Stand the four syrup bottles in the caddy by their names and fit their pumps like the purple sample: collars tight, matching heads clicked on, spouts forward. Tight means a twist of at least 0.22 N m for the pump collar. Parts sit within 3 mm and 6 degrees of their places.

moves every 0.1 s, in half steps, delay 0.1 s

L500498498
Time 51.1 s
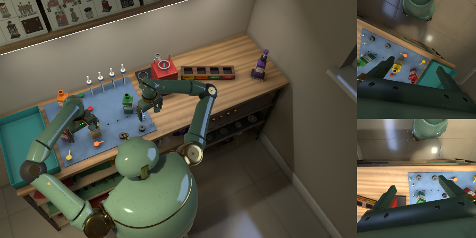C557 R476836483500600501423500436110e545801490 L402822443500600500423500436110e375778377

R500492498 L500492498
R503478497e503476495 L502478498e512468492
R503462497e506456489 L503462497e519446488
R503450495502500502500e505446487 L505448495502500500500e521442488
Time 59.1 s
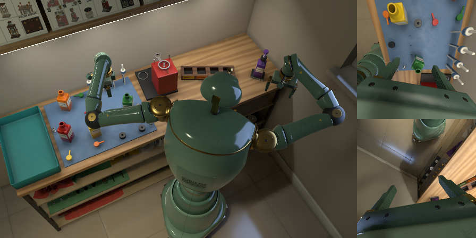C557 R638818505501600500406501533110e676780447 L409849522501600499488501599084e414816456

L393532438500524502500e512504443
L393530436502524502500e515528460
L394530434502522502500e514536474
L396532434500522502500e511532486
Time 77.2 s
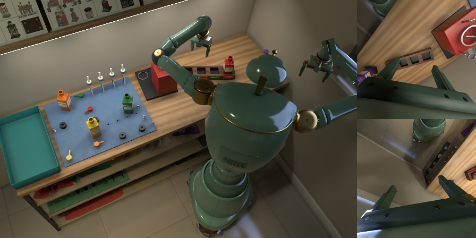C557 R687818532501600500405501533110e726780474 L536834588500600501415500553084e483804547

L388480443498536502500
L386490442498536502500
L388500443498536502500
L388510443500536502500
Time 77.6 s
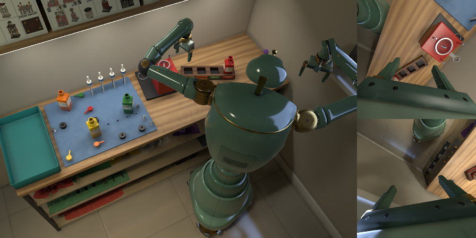C557 R687818532501600500405501533110e726780474 L509832574500600500436500577084e468801523

L387518445500536502500
L389528445498534502500e477504391
L393536446498534502500e487518401
L395544448500534500500e494532407
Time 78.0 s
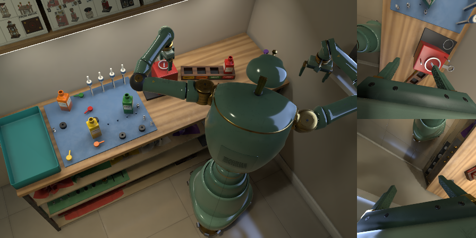C557 R687818532501600500405501533110e726780474 L487838564499600500455500590084e462800498

L397548449500532500500e500544416
L398552449500530502500
L398554449500528502500
Re500500500 L400556450500528502500e513560450
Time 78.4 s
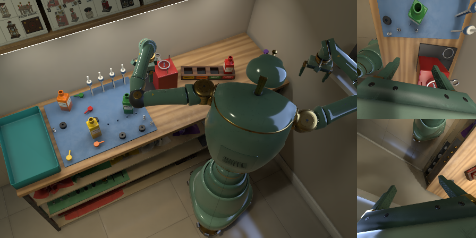C557 R687818532501600500405501533110e726780474 L465849552500600500478500597084e463811482

L400554452500526502500e517564461
L403550454500522502500e517562477
L411548456500520502500e518558485
L430538464499514504500e513544495
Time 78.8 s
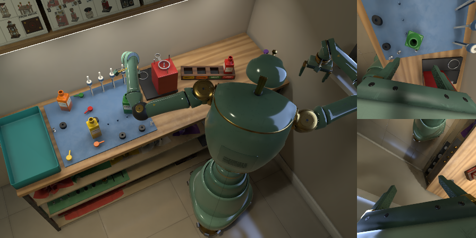C557 R687818532501600500405501533110e726780474 L444861541501600500496500600084e467824476

L452526475499510504500
L476510489
hold
L498498500
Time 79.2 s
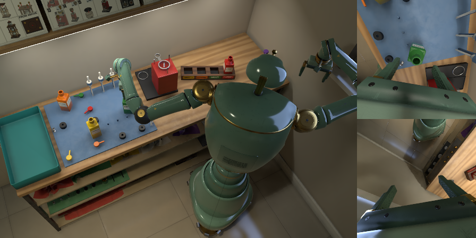C557 R687818532501600500405501533110e726780474 L438865538500600499501501600084e468828476

hold
hold
L500520500
L502544500500502500500
L502556500e518546504
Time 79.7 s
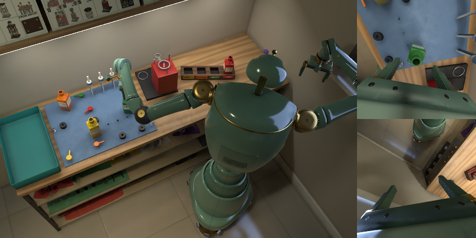C557 R687818532501600500405501533110e726780474 L438868538499600499501501600084e469832476

L500560498500502498500e521552507
L500562498e523550507
L500560498500500500488
L502548500e515524499
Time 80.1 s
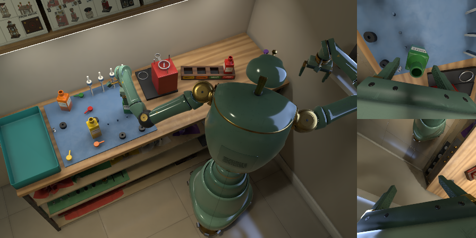C557 R687818532501600500405501533110e726780474 L438882538501600499502501600084e474842477

L500536500e506506493
L500518500e501498494
Le501500496
hold
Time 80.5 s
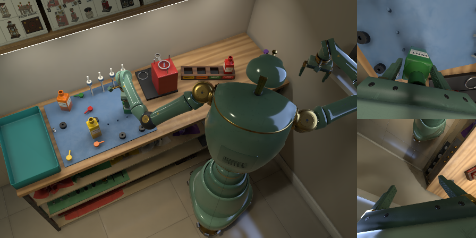C557 R687818532501600500405501533110e726780474 L438889538500600499502501600072e475843477

L500500500502500500490
hold
hold
hold
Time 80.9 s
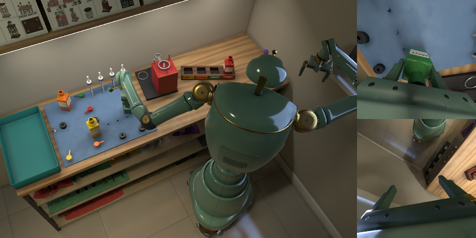C557 R687818532501600500405501533110e726780474 L438889538500600500502500600062e475843477

L500500498500500500460
L500500498500500500460
L500500498498500500490
L500500500498500500490
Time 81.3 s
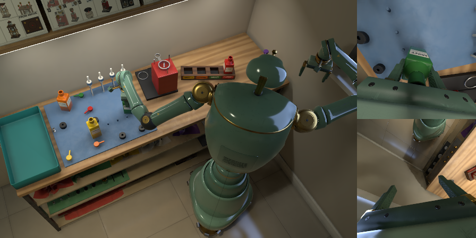C557 R687818532501600500405501533110e726780474 L438889538500600500502500600056e475843477

L500500500500500500490
hold
hold
hold
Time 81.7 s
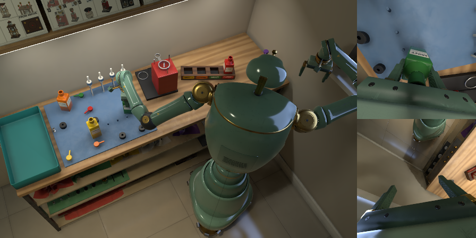C557 R687818532501600500405501533110e726780474 L438889538500600499502501600056e475843477

hold
L500476500
L502450498
L508424500e477450491
L517406498e476440487
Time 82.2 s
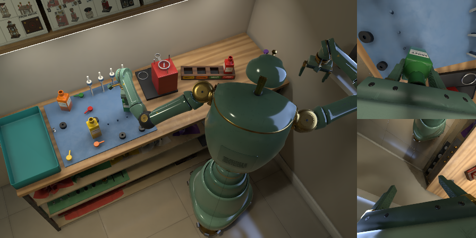C557 R687818532501600500405501533110e726780474 L439879538500600500502500600056e472836475

L531400499e477430483
L541400499e479424483
L547402498e483422482
Re500500500 L554404497e486418487
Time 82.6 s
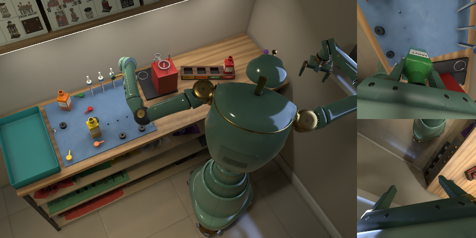C557 R687818532501600500405501533110e726780474 L449854537499600500502500600056e467820471

L558406498498498498500e490416488
L559408501e495420497
L566416506e497424503
L577424513e498428508
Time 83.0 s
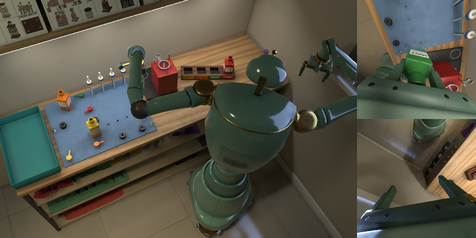C557 R687818532501600500405501533110e726780474 L461837538499600500501500600056e466803469

L586438519e498434520
L593454522e496450528
L600474530500498498500e495462544
L603490537e492474558
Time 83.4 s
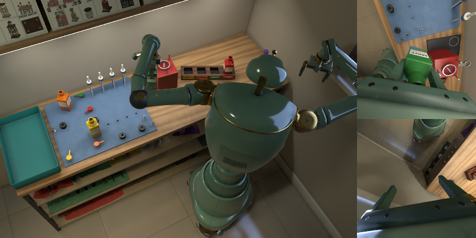C557 R687818532501600500405501533110e726780474 L484826544499600500500500600056e465791476

L602506541e490486574
L597518542e490496582
L597522542e494504593
L599524542e500514604
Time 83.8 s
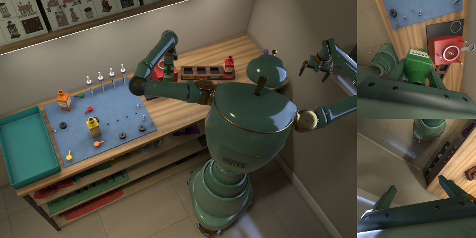C557 R687818532501600500405501533110e726780474 L503829553499600499500501600056e463789494

L599524544e507526616
L599526544502498498500e518542625
L599528544
L597532542
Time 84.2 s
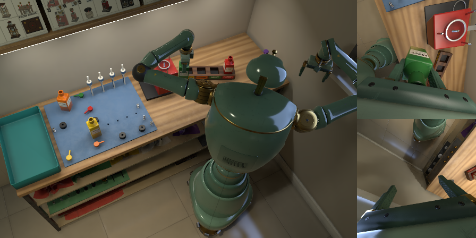C557 R687818532501600500405501533110e726780474 L527837563499600500499500600056e468799522

L590544540
L580558536
L564574526
L545588518500498498500
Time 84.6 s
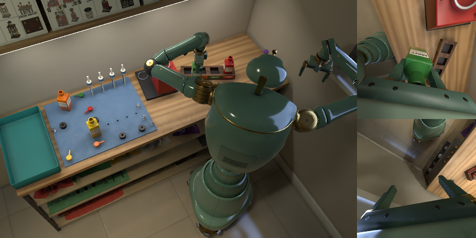C557 R687818532501600500405501533110e726780474 L543851571499600499499500600056e479815541

L525582509
L509566504
L504538501
hold
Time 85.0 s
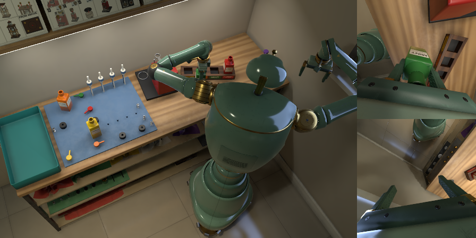C557 R687818532501600500405501533110e726780474 L545863572500600500498500600056e482824542

hold
hold
hold
B496505500
B488513501
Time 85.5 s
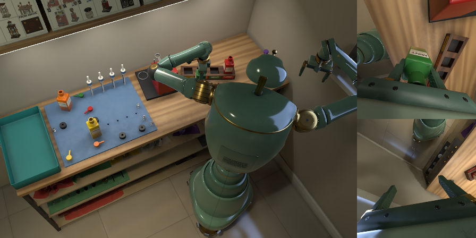C557 R686819532500600500405500533110e725780474 L544863571499600500498500600056e480824541

B481520502
B478524502
B479524502
B483519501
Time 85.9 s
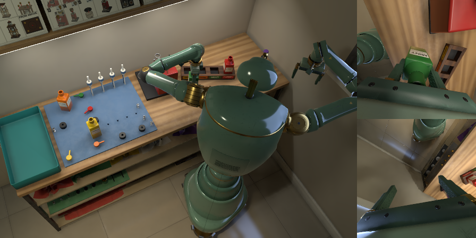C557 R673818527501600500405501532110e713780469 L531863565500600500498500600056e468823535

B489512501
hold
hold
hold
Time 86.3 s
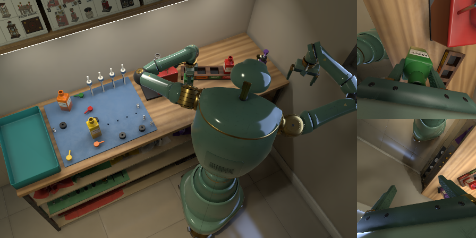C557 R670818526501600500405501532110e709780468 L528863564500600500498500600056e464823533

hold
hold
L515494516
L533490536
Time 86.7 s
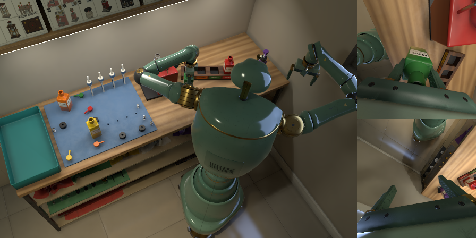C557 R670818525501600500405501532110e709780468 L530863566500600500498500600056e465824535

L550488552
L560484562
L565484569
L566488572502498498500
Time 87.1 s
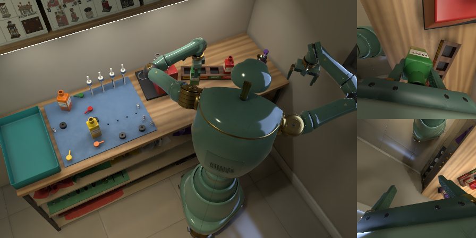C557 R670818526501600500405501532110e709780468 L541860579500600499498501600056e480826548

L566498572
L567506570
L565516569
L563526569
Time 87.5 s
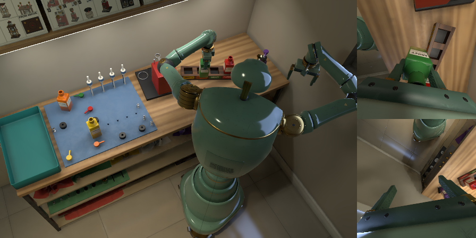C557 R670818526501600500405501532110e709780468 L557862597500600499497501600056e499828557

L561534567502498498500
L560542564
L558544562
L555542559
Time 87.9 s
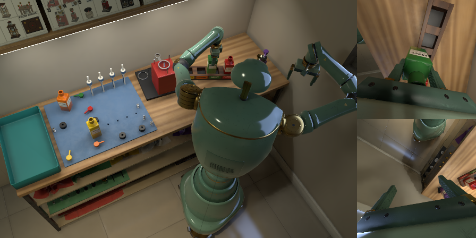C557 R670818526501600500405501532110e709780468 L570872611500600498496502600056e520832559

L543534546
L530524531
L515510518
hold
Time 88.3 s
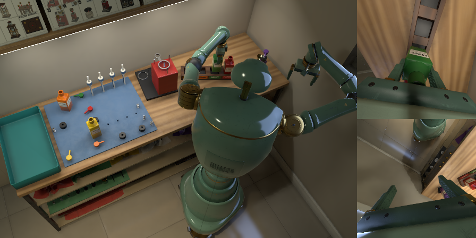C557 R670818526501600500405501532110e709780468 L576876617500600499496501600056e533830559

hold
hold
L500500500
hold
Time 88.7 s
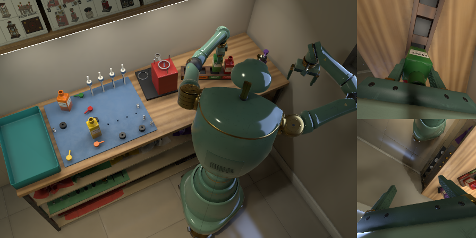C557 R670818526501600500405501532110e709780468 L576876617500600500496500600056e533830559

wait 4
L498498498
hold
hold
hold
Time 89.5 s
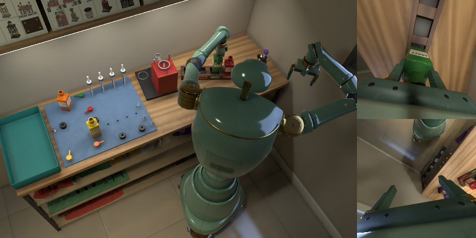C557 R670818526501600500405501532110e709780468 L576876617500600500496501600056e533830559

L489500495507500497500
L481504492512500492500
L483508492513500488500
L493512494513500488500
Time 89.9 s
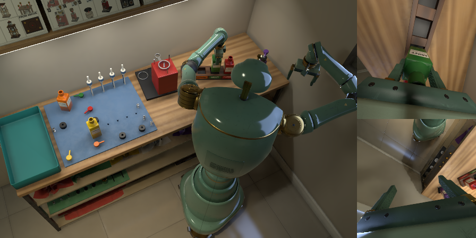C557 R670818526501600500405501532110e709780468 L573878616506599508495492600056e524835558

L497514497508500492500
L497512497503500495500
L493506492502500498500
L490502490
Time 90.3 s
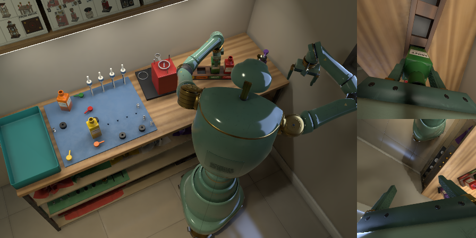C557 R670818526501600500405501532110e709780468 L572880615509599512495489599056e519839556

L495502493495500505500
L502502500490500510500
L505506505484500515500
L507508508484500515500
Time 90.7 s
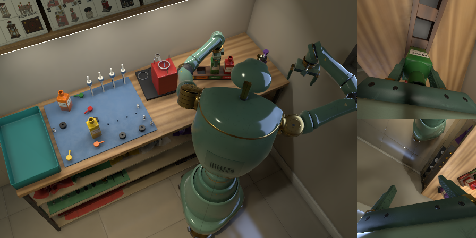C557 R670818526501600500405501532110e709780468 L573881615504600505495495600056e524837557

L505510503490502510500
L504510501495502505500
hold
L500500498498500502500
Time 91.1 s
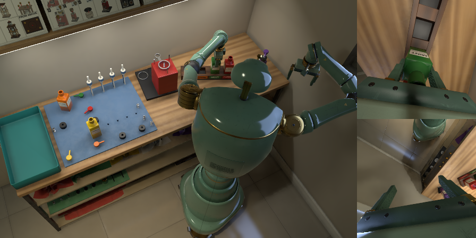C557 R670818526501600500405501532110e709780468 L574883616500600501495499600055e530834558

hold
hold
L500508498
L500518500
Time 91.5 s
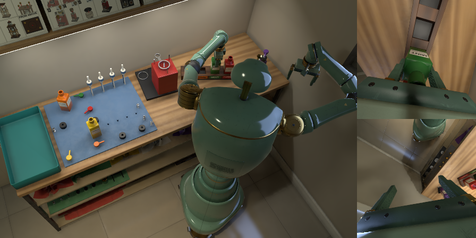C557 R670818526501600500405501532110e709780468 L574884616499600501495499600055e531834558

L500520500
L502518500
L500514500
L500508498
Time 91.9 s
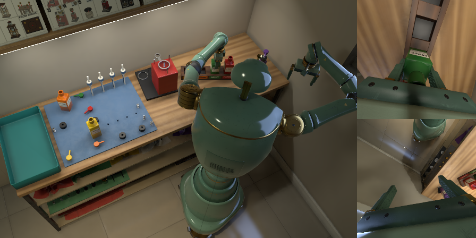C557 R670818526501600500405501532110e709780468 L574888617499600500495500600055e532835558

hold
hold
L498500500500500500515
hold
hold
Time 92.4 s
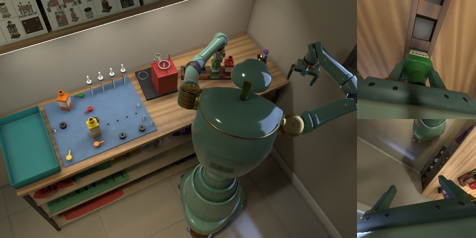C557 R670818526501600500405501532110e709780468 L574888616499600500495500600070e532835558

hold
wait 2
L500478498
L500452498
L500428500
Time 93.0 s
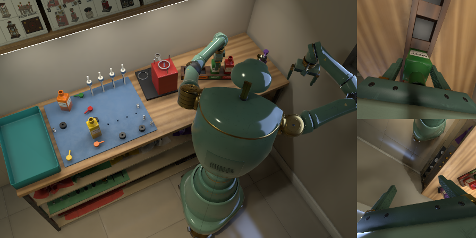C557 R670818526501600500405501532110e709780468 L574885616499600500495500600070e531834558

L498410500500500500504
L491392496500494500500
L475382491498488500500
L443396481498484500500e427446517
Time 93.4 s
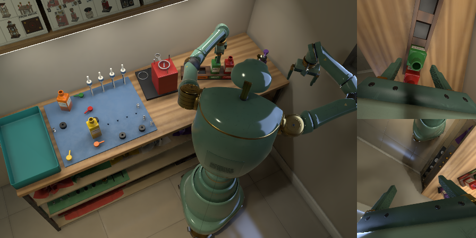C557 R670818526501600500405501532110e709780468 L573864616499600501492499600074e527825561

L412420471500480500500e387444510
L392442462498476500500e372452495
L385450456496474499505e373456481
L385456456496474501500e380450468
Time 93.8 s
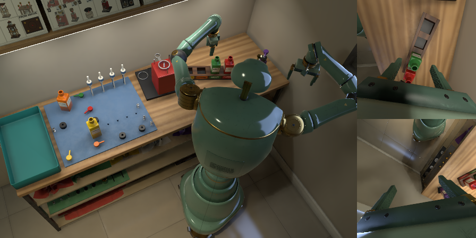C557 R670818526501600500405501532110e709780468 L553848609500600502476498597075e500815560

L384456458496472501503
L382460458498470500500
L380464458498470500500
L381472456496470499500
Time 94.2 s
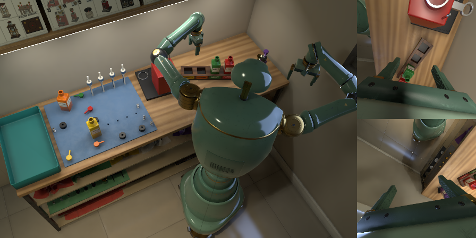C557 R670818526501600500405501532110e709780468 L527838600499600502456498590083e477806549

L381480456498468500500
L376488457498468500500
L376496457498468502505
L377504455498468502500
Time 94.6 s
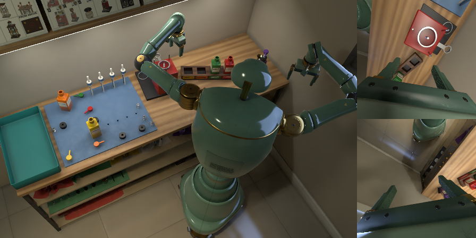C557 R670818526501600500405501532110e709780468 L501835591500600501436499577083e460803532

L377512455498468500496
L378520457498470500500
L380528458500470502500
L382534458500470502500
